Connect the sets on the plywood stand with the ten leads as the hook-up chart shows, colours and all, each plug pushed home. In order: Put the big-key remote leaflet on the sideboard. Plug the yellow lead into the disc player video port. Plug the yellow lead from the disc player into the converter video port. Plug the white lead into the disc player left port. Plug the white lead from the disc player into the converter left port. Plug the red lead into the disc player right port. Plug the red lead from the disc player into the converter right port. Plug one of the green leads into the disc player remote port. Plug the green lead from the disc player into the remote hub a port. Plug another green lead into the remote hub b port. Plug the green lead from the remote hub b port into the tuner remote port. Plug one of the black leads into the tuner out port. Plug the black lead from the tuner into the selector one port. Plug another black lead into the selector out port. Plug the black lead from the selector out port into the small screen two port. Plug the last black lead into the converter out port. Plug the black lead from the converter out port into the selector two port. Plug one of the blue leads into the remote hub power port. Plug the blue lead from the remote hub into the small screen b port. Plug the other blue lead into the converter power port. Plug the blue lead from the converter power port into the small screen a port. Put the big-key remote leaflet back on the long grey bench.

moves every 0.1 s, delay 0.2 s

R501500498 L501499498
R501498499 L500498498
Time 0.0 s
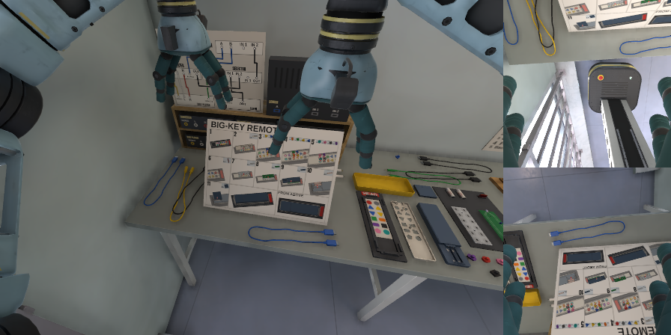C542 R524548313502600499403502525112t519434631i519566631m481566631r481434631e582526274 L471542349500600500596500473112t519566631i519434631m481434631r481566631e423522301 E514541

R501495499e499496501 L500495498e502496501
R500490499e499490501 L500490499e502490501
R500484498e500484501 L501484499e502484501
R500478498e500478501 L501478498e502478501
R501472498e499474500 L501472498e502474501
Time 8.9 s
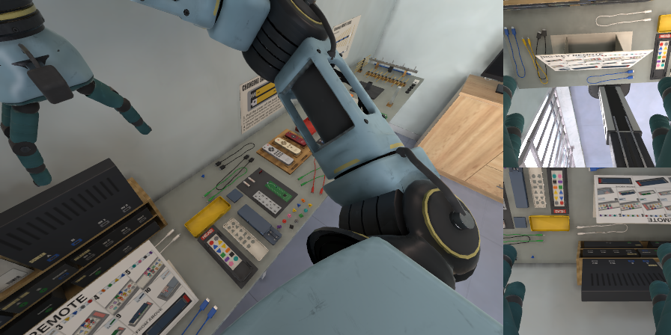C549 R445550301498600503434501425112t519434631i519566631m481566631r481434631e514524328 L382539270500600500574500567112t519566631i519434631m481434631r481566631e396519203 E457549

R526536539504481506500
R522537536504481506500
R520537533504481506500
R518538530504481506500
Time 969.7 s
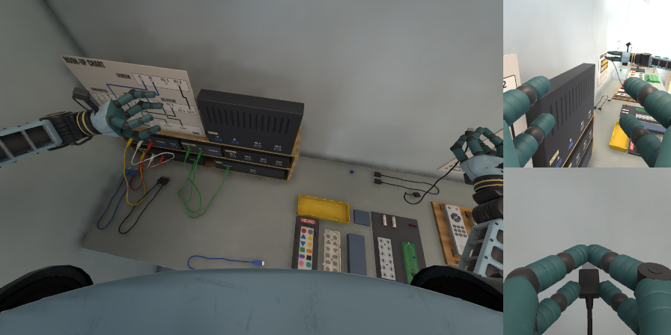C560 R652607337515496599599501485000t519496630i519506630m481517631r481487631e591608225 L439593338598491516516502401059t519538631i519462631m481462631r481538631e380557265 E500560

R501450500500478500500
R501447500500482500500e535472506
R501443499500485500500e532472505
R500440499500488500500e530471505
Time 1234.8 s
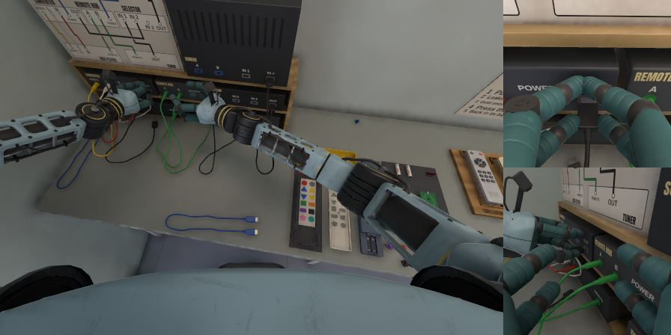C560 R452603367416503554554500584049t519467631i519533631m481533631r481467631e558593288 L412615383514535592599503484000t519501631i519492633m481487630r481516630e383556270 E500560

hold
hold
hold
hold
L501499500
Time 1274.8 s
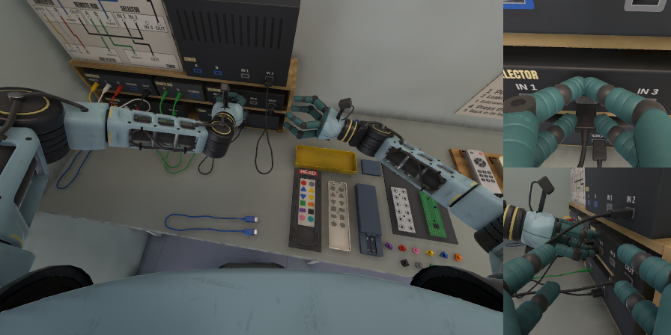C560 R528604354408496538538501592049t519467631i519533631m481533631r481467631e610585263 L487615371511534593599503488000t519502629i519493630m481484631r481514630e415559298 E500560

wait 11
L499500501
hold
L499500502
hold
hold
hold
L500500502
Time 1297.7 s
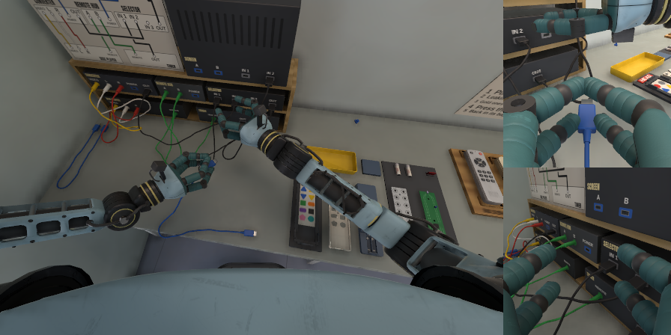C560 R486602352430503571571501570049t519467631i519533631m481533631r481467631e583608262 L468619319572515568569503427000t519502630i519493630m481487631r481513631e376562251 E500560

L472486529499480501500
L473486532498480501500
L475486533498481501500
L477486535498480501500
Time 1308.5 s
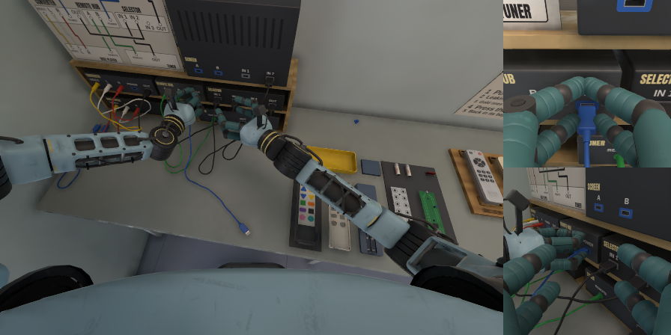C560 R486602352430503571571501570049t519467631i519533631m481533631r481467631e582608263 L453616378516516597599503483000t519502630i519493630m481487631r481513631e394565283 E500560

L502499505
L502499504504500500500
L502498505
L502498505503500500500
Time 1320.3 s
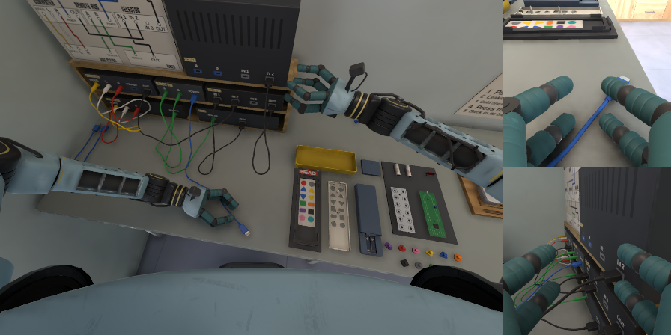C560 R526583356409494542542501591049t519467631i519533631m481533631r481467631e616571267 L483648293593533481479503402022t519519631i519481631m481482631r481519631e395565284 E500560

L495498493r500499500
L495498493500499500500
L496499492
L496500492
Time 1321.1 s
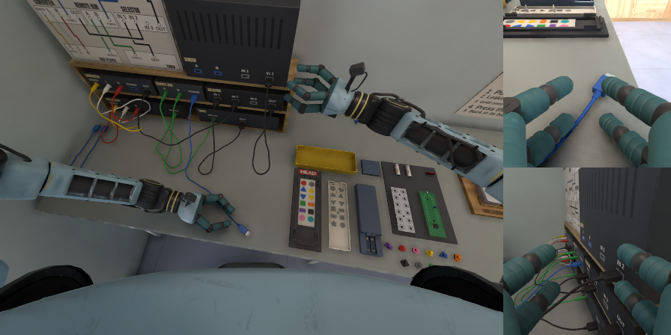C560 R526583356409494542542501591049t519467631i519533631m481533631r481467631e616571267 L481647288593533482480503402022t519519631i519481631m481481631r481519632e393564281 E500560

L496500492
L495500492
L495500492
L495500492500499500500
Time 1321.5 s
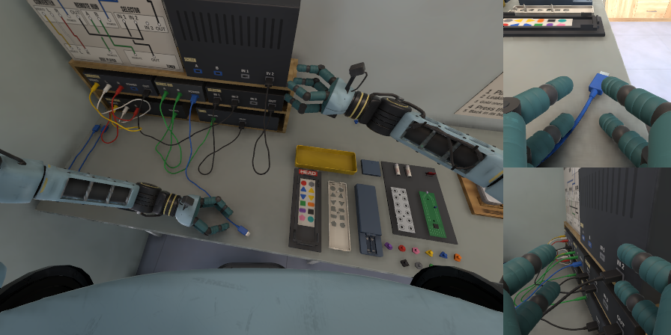C560 R526583356409494542542501591049t519467631i519533631m481533631r481467631e616571267 L480647286593533483481503402022t519519631i519481631m481480631r481519632e391564280 E500560

L496500492m500501500
L496500492
L496500492
L497500493
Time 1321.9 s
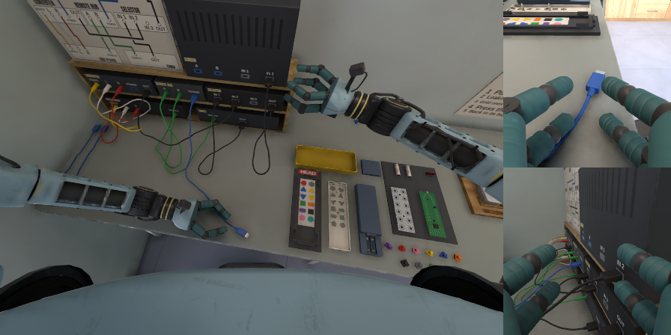C560 R526583356409494542542501591049t519467631i519533631m481533631r481467631e616571267 L478647284593533484482503402022t519519631i519481631m481480631r481519632e389564278 E500560

L498500495
hold
hold
Lm500502499
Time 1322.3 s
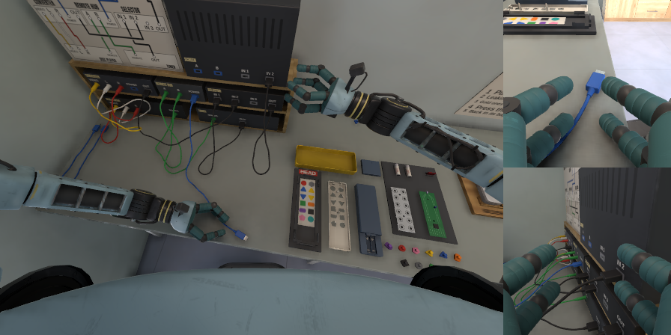C560 R526583356409494542542501591049t519467631i519533631m481533631r481467631e616571267 L477647282593533484482503402022t519519631i519481631m481480631r481519632e389563277 E500560

hold
hold
Lm500502500
hold
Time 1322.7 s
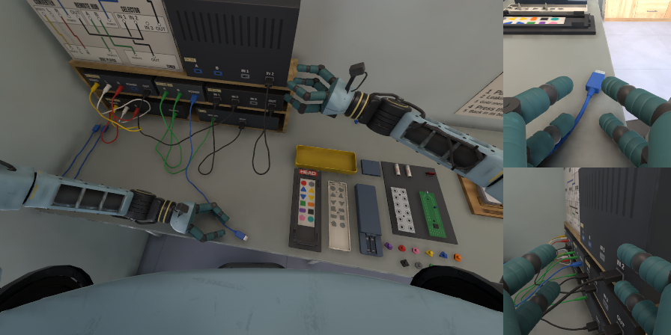C560 R526583356409494542542501591049t519467631i519533631m481533631r481467631e616571267 L477647282593533484482503402022t519519631i519481631m481481631r481519632e389563277 E500560

L499500498
hold
hold
hold
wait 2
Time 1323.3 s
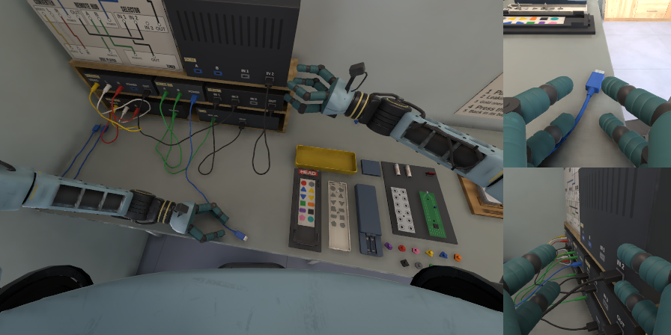C560 R526583356409494542542501591049t519467631i519533631m481533631r481467631e616571267 L477647282593533484482503402022t519519631i519481631m481481631r481519632e389563277 E500560

L501499499500501500500m500501499
L503499498500503500500
L505498498500505500500
L506498498500506500500
L507497499500506500500t500501500i500499500r500501500
L507498499500507500500m500499501
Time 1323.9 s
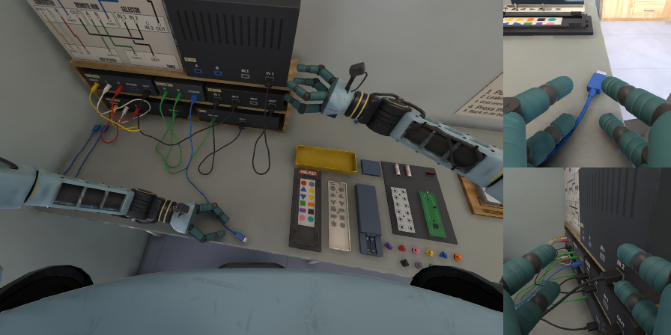C560 R526583356409494542542500591049t519467631i519533631m481533631r481467631e616571267 L478647282592533481479502402022t519519631i519481631m481482631r481519632e390563279 E500560

L507498498499507499500
L507499498499507499500
L507499498500506500500m500499500
L508499498500506500500
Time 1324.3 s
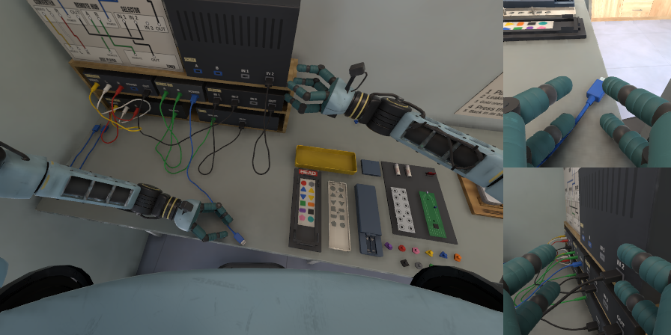C560 R526583356409494542542501591049t519467631i519533631m481533631r481467631e616571267 L480647282591533474471502404024t519520631i519480631m481481631r481520632e394562284 E500560

L508500499500506500500
L506500499
L504500499
hold
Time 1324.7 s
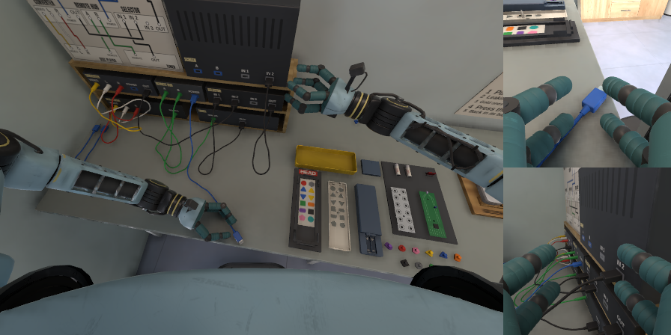C560 R526583356409494542542501591049t519467631i519533631m481533631r481467631e616571267 L482646281589532468466502406024t519520631i519480631m481480631r481520632e397562286 E500560

hold
hold
hold
L501500499
L502500499
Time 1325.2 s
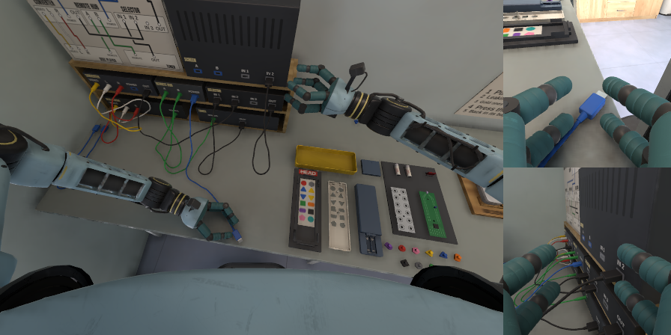C560 R526583356409494542542501591049t519467631i519533631m481533631r481467631e616571267 L483647281588532466464502407024t519520631i519480631m481480631r481520632e399562288 E500560

L503500498501499499500
L504500498501497499500t500499500i500501500
L506501498501496500500
L506501498501496500500
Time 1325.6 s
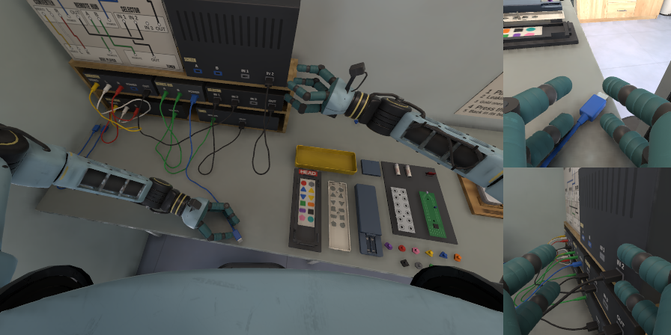C560 R526583356409494542542501591049t519467631i519533631m481533631r481467631e616571267 L484647281589532467464502407024t519520631i519480631m481480631r481520632e399562288 E500560

L506501499501496500500
L506500500
L507500501500498500500
L507500502500498500500
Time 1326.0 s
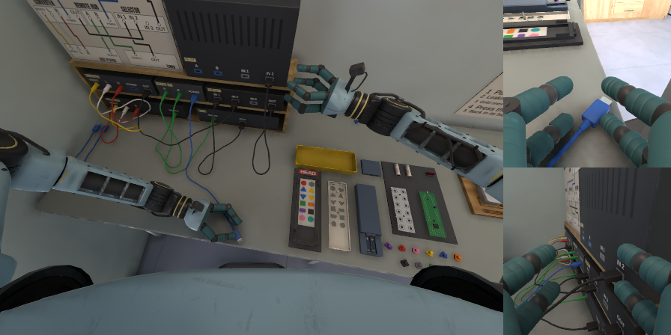C560 R526583356409494542542501591049t519467631i519533631m481533631r481467631e616571267 L486647281590532471468503405022t519519631i519481631m481480631r481520632e398564287 E500560

L506500503500498500500
L506500504
L505500504500498500500
L505499504
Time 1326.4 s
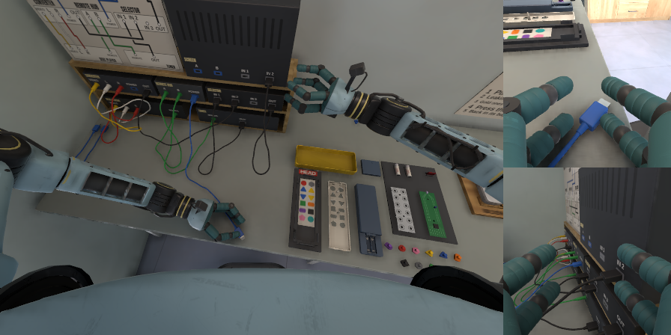C560 R526583356409494542542501591049t519467631i519533631m481533631r481467631e616571267 L488647282591532473471503404022t519519631i519481631m481480631r481520632e398565287 E500560

L505499504
L505499505500499500500
L505500505
L505500505500498500500
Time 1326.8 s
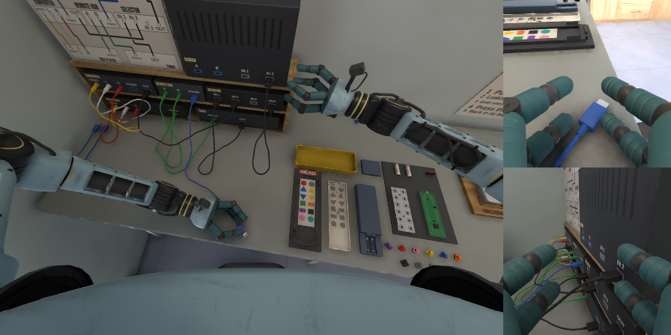C560 R526583356409494542542501591049t519467631i519533631m481533631r481467631e616571267 L490647283591532474472503404022t519519631i519481631m481480631r481520632e399565287 E500560

L505500505
L504500506
L504500506
L504500506500499500500
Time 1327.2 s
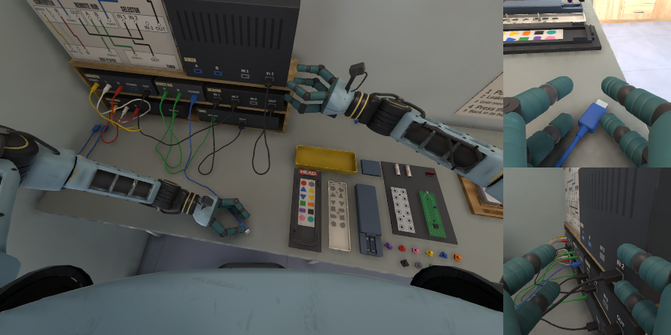C560 R526583356409494542542501591049t519467631i519533631m481533631r481467631e616571267 L492647285591532475473503404022t519519631i519481631m481480631r481520632e400566288 E500560

L505500506501498500500
L504500506
L503500506501498500500
L503500506500498500500
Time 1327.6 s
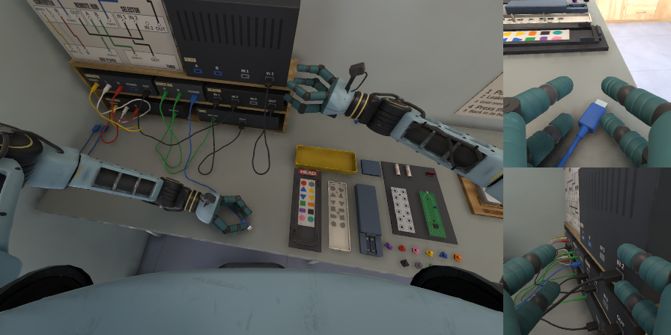C560 R526583356409494542542501591049t519467631i519533631m481533631r481467631e616571267 L493647288592532477474503403022t519519631i519481631m481480631r481520632e401566288 E500560

L503500505
L503500505500498500500
L503500506500498500500
L503500506500498500500
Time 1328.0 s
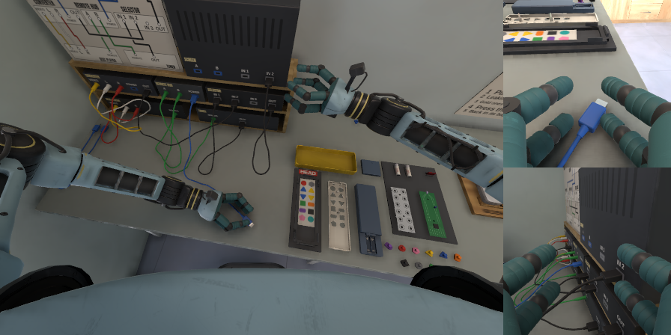C560 R526583356409494542542501591049t519467631i519533631m481533631r481467631e616571267 L494647290592532478476503403022t519519631i519481631m481480631r481520632e402567289 E500560

L503500506500498500500
L503500506500498500500
L503499506500498500500
L503499506500498500500
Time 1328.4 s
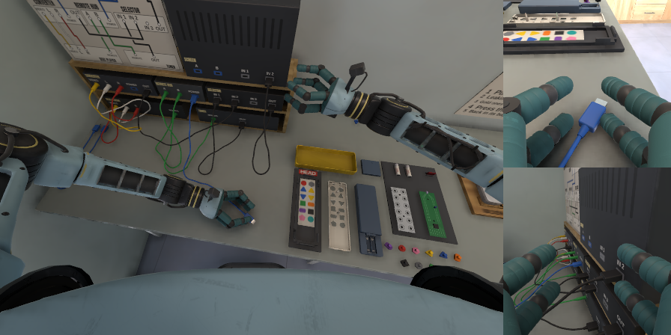C560 R526583356409494542542501591049t519467631i519533631m481533631r481467631e616571267 L495648292593532480478503402022t519519631i519481631m481480631r481520632e402567289 E500560

L503499506500498500500
L503499505500498500500
L503499505500498500500
L503499506501498500500
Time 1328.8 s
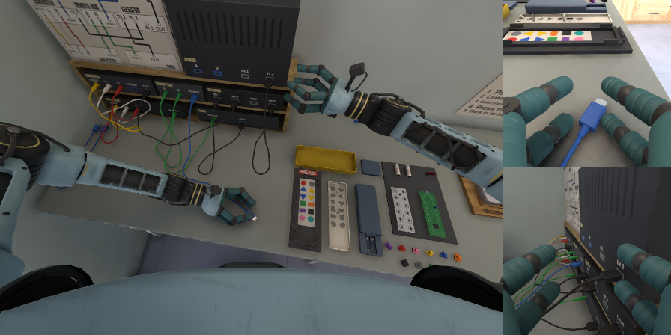C560 R526583356409494542542501591049t519467631i519533631m481533631r481467631e616571267 L497647294593532482480503402022t519519631i519481631m481480631r481520632e403567289 E500560

L502500506501498500500
L502500507500498500500
L502500506500498500500
L503499506500498500500
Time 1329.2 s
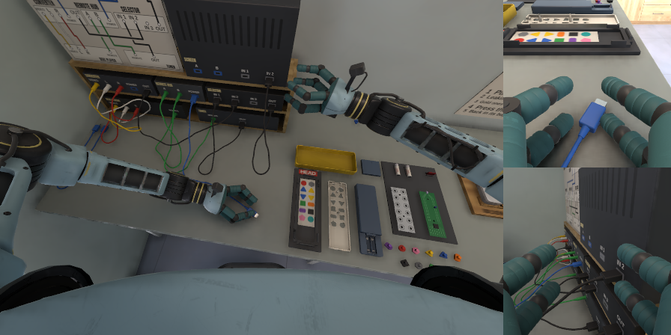C560 R526583356409494542542501591049t519467631i519533631m481533631r481467631e616571267 L497647296593532484482503402022t519519631i519481631m481480631r481520632e403568289 E500560

L503499506500497500500
L503499507
L502499507500497500500
L502500506
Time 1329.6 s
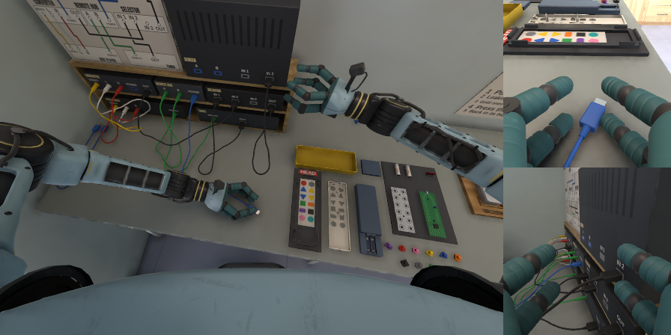C560 R526583356409494542542501591049t519467631i519533631m481533631r481467631e616571267 L499647299594532487485503401022t519519631i519481631m481480631r481520632e404568290 E500560

L502500506500498500500
L503500506500498500500
L503500506500498500500
L503499506501498500500
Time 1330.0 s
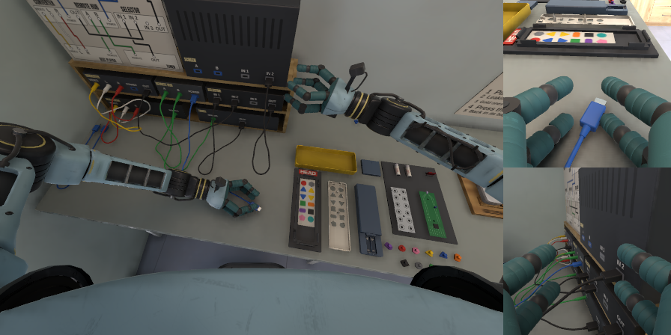C560 R526583356409494542542501591049t519467631i519533631m481533631r481467631e616571267 L499647301594532489487503401022t519519631i519481631m481480631r481520632e404569290 E500560

L502499507501497499500
L502499507
L502499507500497500500
L502499507
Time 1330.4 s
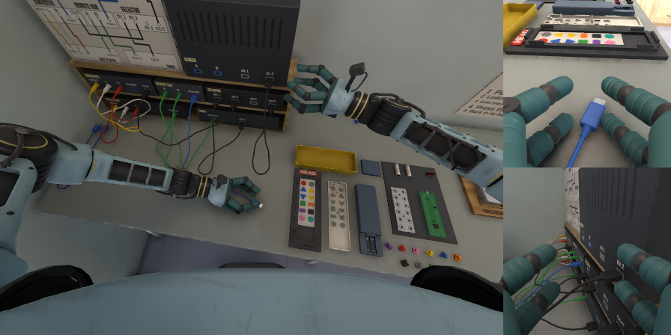C560 R526583356409494542542501591049t519467631i519533631m481533631r481467631e616571267 L500647303594532491489503401022t519519631i519481631m481480631r481520632e405569290 E500560

L501499507500498500500
L501499507500498500500
L501500507500498500500
L501500506500497500500
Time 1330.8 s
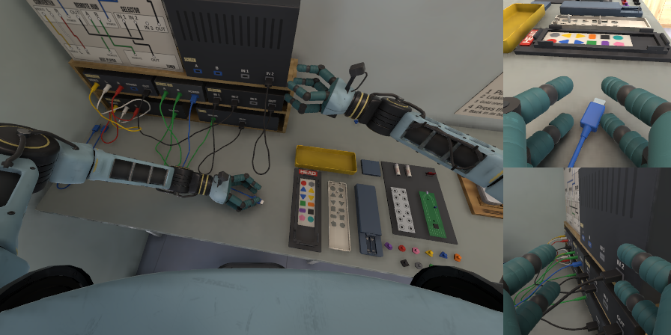C560 R526583356409494542542501591049t519467631i519533631m481533631r481467631e616571267 L501647306594532493492503400022t519519631i519481631m481480631r481520632e405569290 E500560

L501500507
L501499507500498500500
L501499507500498500500
L500499507500498500500
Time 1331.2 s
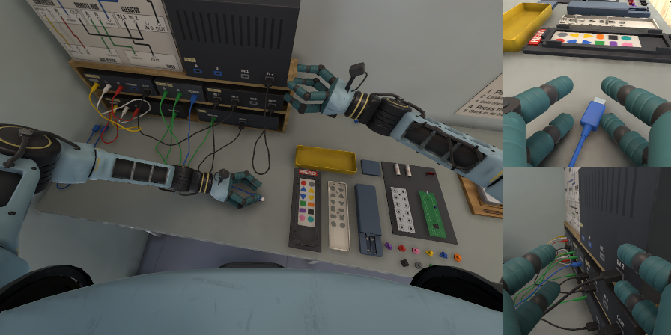C560 R526583356409494542542501591049t519467631i519533631m481533631r481467631e616571267 L501647309595532496494503400022t519519631i519481631m481480631r481520632e406570290 E500560

L500500507500498500500
L500500507500498500500
L500500507501497500500
L500500506
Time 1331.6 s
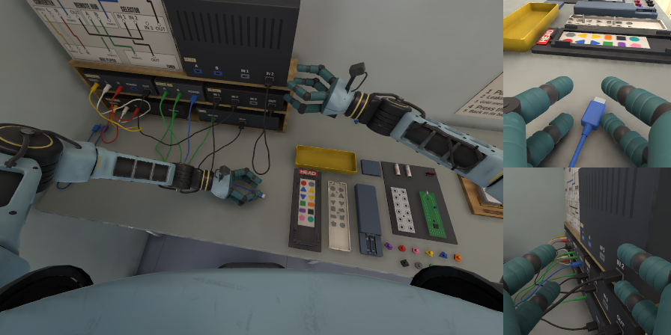C560 R526583356409494542542501591049t519467631i519533631m481533631r481467631e616571267 L502647311595532498497503400022t519519631i519481631m481480631r481520632e406570290 E500560

L500500505
L500500504500499500500
hold
hold
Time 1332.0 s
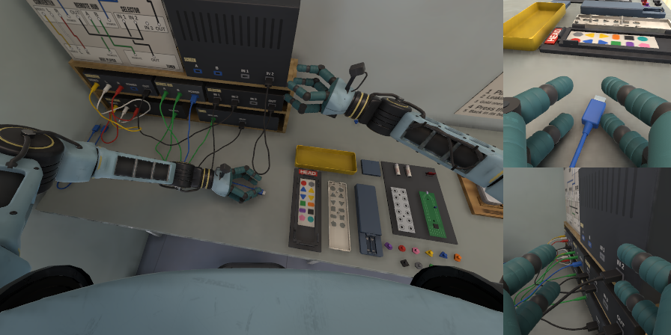C560 R526583356409494542542501591049t519467631i519533631m481533631r481467631e616571267 L502647314595532500499503400022t519519631i519481631m481480631r481520632e407571290 E500560

L500499499
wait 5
L500499499500501500500
L501499499500503500500
L501499498500505500500
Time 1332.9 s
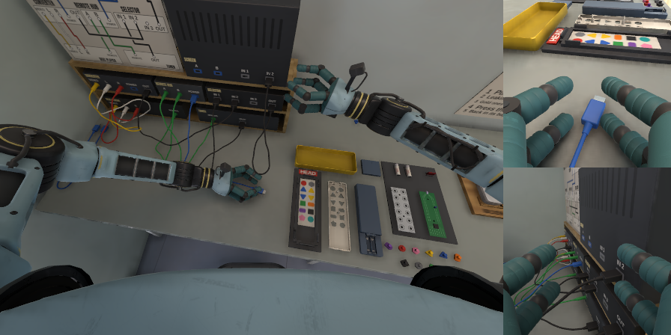C560 R526583356409494542542501591049t519467631i519533631m481533631r481467631e616571267 L502647314595532500499503400022t519519631i519481631m481480631r481520632e407571291 E500560

L501499499500506500500
L500499499500506500500
L501499499500506500500
L501499498500506500500m500501500r500499499
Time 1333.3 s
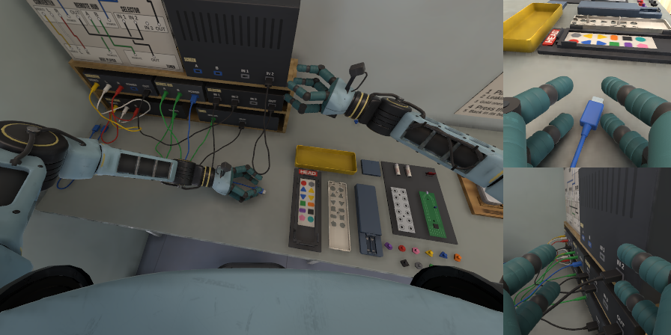C560 R526583356409494542542501591049t519467631i519533631m481533631r481467631e616571267 L502647314595532496495503400022t519519631i519481631m481480631r481520632e408570292 E500560

L500499498500506500500
L501499498500506500500
L501499499500506500500
L502499498500506500500
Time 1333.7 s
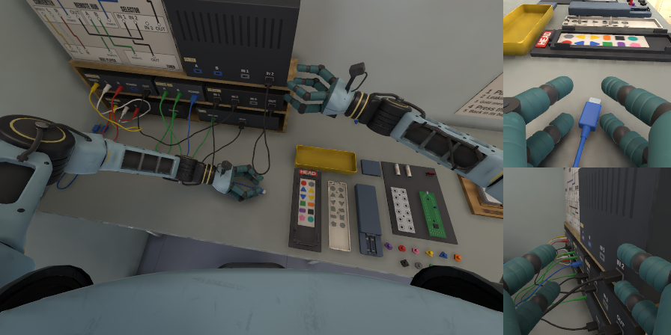C560 R526583356409494542542501591049t519467631i519533631m481533631r481467631e616571267 L503647313594532489488503401022t519519631i519481631m481481631r481519631e411569294 E500560

L502499498500506500500
L501499498500506500500
L501499499500505500500
L501500499500504500500
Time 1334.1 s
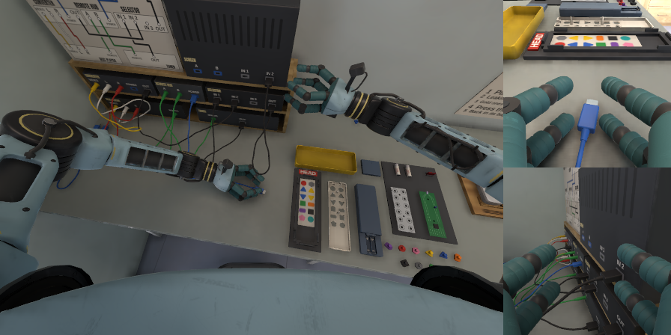C560 R526583356409494542542501591049t519467631i519533631m481533631r481467631e616571267 L503647313593532483481503402022t519519631i519481631m481481631r481519631e415568296 E500560

L500500499500503500500
L500500499
hold
hold
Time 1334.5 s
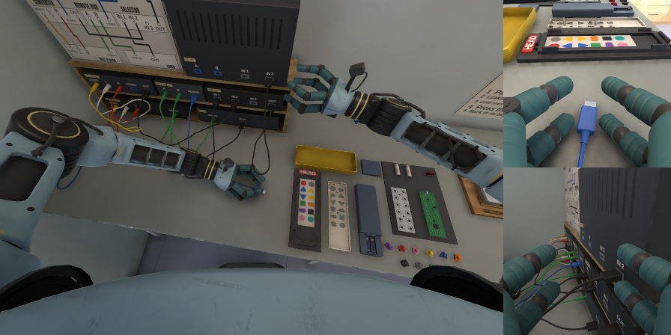C560 R526583356409494542542501591049t519467631i519533631m481533631r481467631e616571267 L503647313592532479477502403022t519519631i519481631m481481631r481519631e416568296 E500560

hold
L499499499501501500500
L499499499501502500500
L499500499501503501500
L499500499500504501500
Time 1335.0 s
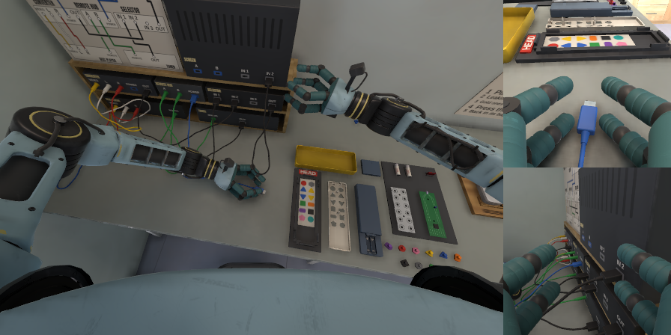C560 R526583356409494542542501591049t519467631i519533631m481533631r481467631e616571267 L503647313592532478475503403022t519519631i519481631m481481631r481519631e417568296 E500560

L500501499500504501500
L500501499500504500500
hold
hold
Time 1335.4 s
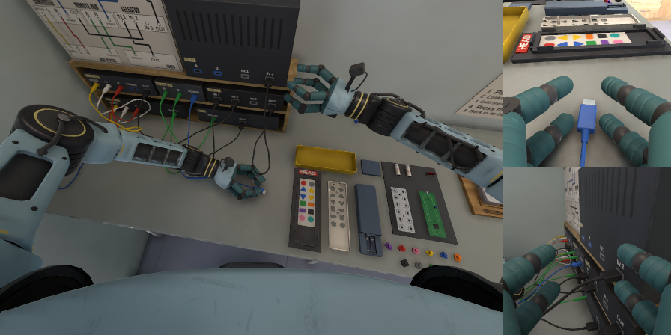C560 R526583356409494542542501591049t519467631i519533631m481533631r481467631e616571267 L503647313591533473471503404022t519519631i519481631m481481631r481519631e419568297 E500560

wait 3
L500500500
L500501500
L500502500
L500502499t500495500i500505500m500505500r500496500
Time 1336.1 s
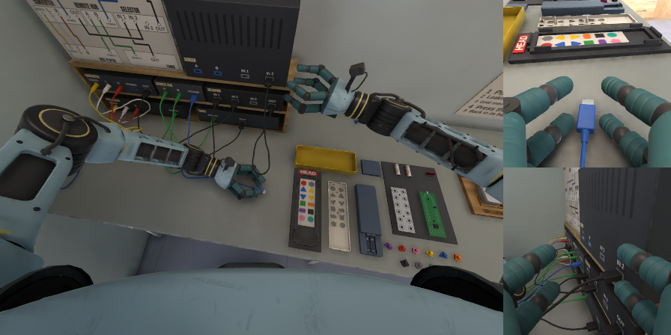C560 R526583356409494542542501591049t519467631i519533631m481533631r481467631e616571267 L503648313590533472470503405022t519519631i519481631m481481631r481519631e419568297 E500560

hold
Lt500495500i500505500m500505500
L500501499t500495500i500505500m500506500r500495500
Lt500495500i500505500m500506500r500495500
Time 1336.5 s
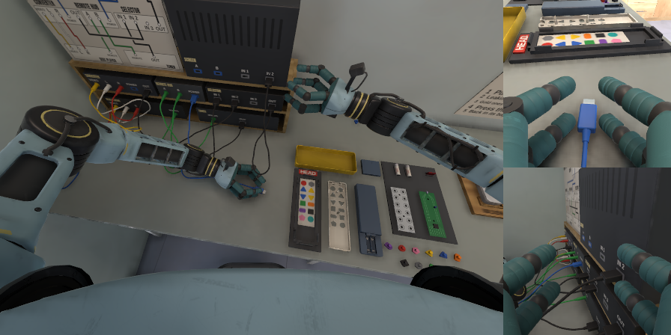C560 R526583356409494542542500591049t519467631i519533631m481533631r481467631e616571267 L503648313590532472470503405014t519515631i519484631m481482632r481518631e420568298 E500560

Lt500495500i500505500m500507499r500494500
Lt500495500i500505500m500508499r500494500
Lt500495500i500505500m500503499r500499499
Lt500496500i500505500
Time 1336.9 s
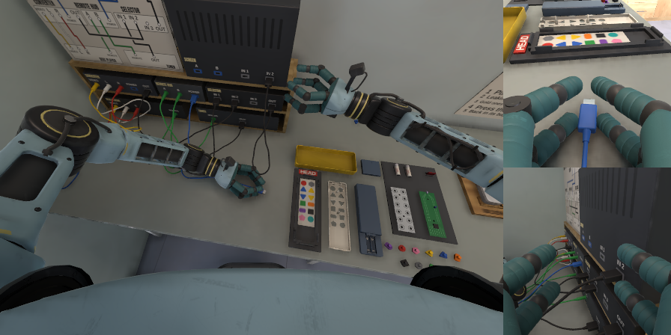C560 R526583356409494542542501591049t519467631i519533631m481533631r481467631e616571267 L503648313590532472470503405005t519510631i519489631m481485632r481516632e420568298 E500560

Lt500498499i500504498m500508497r500492497
Lt500494496i500510495m500515494r500486495
Lt500490494i500516491m500521491r500479492
Lt500489494i500517490m500523489r500478490
hold
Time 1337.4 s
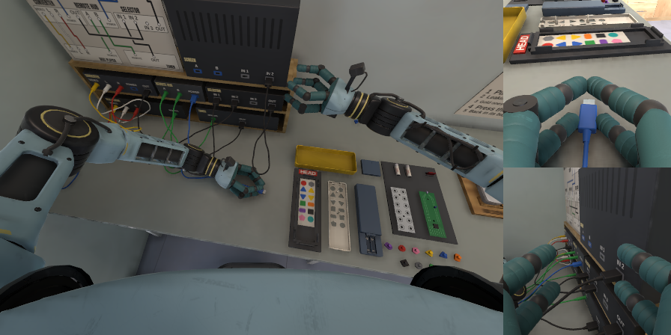C560 R526583356409494542542501591049t519467631i519533631m481533631r481467631e616571267 L503648313590532472470503405000t519506630i519494631m481486632r481514631e420568298 E500560

hold
L499498498t500487493i500520488m500526486r500475487
L499496498t500481488i500529480m500536478r500466479
L498491498499498499500t500480488i500530479m500537477r500465478
L496486499499497498500i500530478m500537476
L493483499499495496500t500481488
